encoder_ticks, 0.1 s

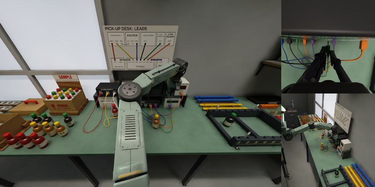R joints -13 107 88 67 -95 -92 -56, 852 -227 179, 21 1 -98, 3 -100 0, 11. Torso joints 609. Base. Head 0 33. Camera 245 0 580, 84 0 -54, 0 -100 0
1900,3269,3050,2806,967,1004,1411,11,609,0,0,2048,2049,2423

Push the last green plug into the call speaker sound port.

1914,3265,3052,2773,974,1004,1437,0,609,0,0,2048,2048,2423
